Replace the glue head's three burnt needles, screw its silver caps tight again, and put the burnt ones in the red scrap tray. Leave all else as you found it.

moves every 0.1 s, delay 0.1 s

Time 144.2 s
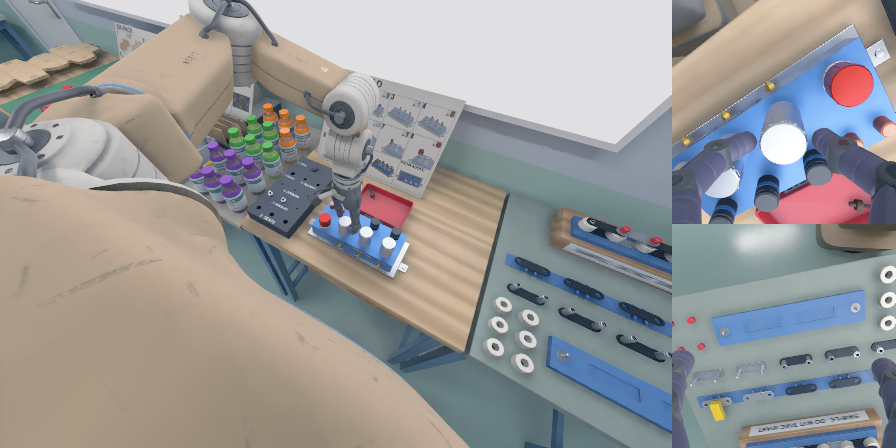C556 R654575237500600500427500569126t500426646i500574647e598492221 L505626340500600500444500583040t500529646i500472647e459534353 E544555

L500498499500451500500e503497500
L499498499500454500500e501502500
L499499499500455500500e500504501
L499498499500457500500e500503501
L499498499500459500500e502497500
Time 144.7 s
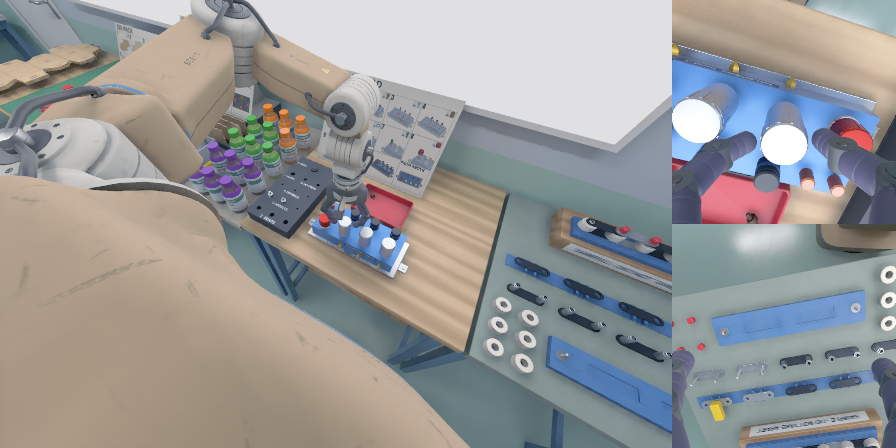C556 R654576237500600500427500569126t500426646i500574647e598492221 L505627339500600500401500513040t500529646i500472647e460534353 E544555

L499499499500462499500e502495499
L500499499500465499500
L499499499500468500500
L499499499500470500500
L499499499500472500500
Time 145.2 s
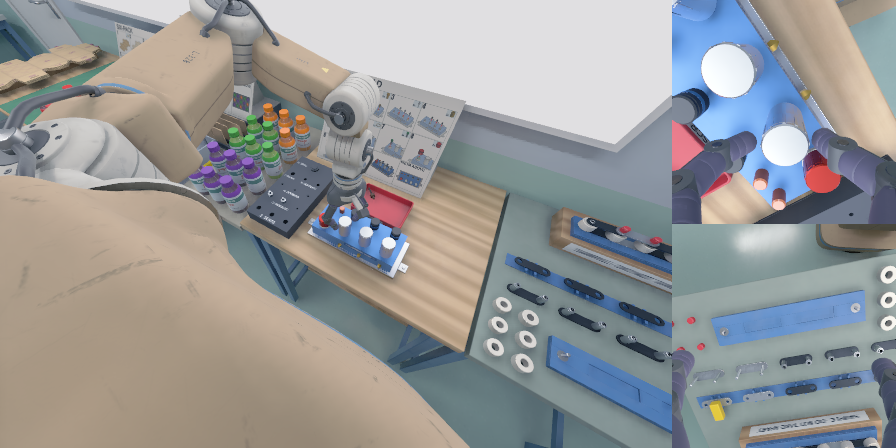C556 R654576237500600500427500569126t500426646i500574647e598492221 L505627339500600500414500449040t500529646i500472647e460533353 E544555

L499499499500476500500
L499498499500485500500
hold
hold
hold
